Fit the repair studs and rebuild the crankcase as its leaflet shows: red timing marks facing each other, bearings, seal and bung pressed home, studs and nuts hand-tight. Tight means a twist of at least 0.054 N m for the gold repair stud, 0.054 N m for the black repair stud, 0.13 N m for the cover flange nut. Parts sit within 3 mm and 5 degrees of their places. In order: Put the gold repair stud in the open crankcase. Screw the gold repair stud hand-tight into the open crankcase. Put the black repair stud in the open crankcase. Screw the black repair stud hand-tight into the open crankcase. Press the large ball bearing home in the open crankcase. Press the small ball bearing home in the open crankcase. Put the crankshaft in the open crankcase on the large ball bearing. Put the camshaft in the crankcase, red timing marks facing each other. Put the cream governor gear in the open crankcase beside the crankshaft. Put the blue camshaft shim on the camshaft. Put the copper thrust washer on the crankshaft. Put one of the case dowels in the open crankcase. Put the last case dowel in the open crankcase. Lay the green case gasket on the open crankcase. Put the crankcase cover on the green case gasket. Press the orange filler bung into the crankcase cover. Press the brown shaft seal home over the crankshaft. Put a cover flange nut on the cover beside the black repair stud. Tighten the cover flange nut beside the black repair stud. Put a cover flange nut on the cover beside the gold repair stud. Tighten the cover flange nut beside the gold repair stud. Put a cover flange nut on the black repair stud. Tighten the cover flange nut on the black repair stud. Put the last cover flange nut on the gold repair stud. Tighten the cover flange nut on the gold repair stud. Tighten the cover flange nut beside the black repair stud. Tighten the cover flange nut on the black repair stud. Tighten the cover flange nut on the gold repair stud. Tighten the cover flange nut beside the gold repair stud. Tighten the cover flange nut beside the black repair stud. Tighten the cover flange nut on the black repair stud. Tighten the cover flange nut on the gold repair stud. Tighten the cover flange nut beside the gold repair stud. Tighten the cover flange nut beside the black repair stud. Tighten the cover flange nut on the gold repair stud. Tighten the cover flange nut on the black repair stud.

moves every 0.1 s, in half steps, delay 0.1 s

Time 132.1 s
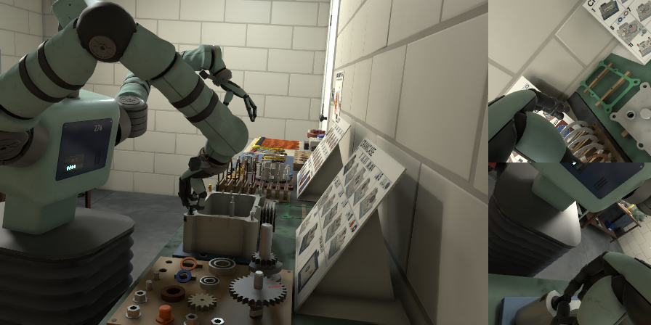C510 R477567477500600499433500574002t515527590i516545591m505537561e447481427 L496524589500600500401500511081t513510603i518411604m503410605e411496630

Rt501509497i502491496m500500497
R498496498500526500500
R498496498500570500500m500500497
R500498496500600500500
R500498496500610500500i502492495m500500497
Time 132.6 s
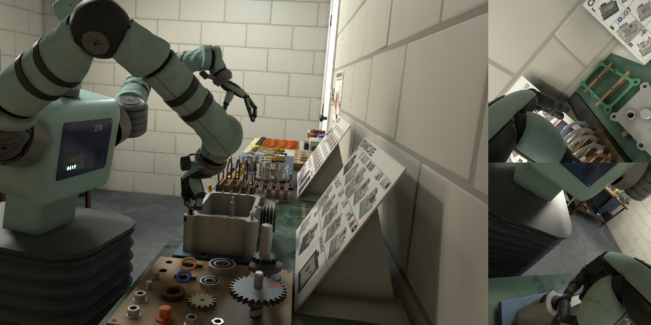C510 R477567477499600499454500589001t515527590i516544592m505537557e444479423 L496524589500600500401500511081t513510603i518411604m503410605e411496630

R498496496500612500500
R498496496500612500500
R496498496500614500500m500500498
R496498496500612500500
